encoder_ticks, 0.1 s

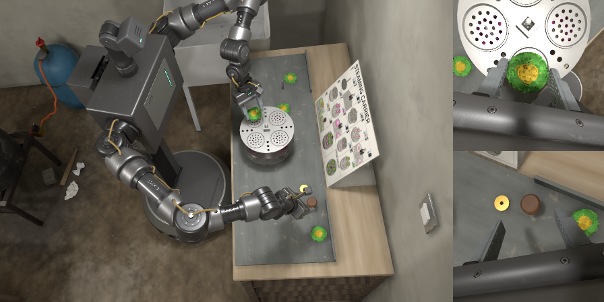R joints 89 34 -101 74 -45 8 -98, 699 -204 120, 34 45 -83, 79 -61 -1, 72. L joints 114 23 -109 132 -59 -8 -26, 448 94 205, 26 -24 -93, -69 -73 0, 57. Torso joints 731. Camera 744 -729 1506, -24 43 -87, 96 26 -14
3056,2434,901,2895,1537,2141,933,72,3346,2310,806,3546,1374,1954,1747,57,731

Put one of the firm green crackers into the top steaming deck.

3027,2409,889,2768,1547,2133,954,72,3337,2302,806,3542,1376,1944,1749,51,731
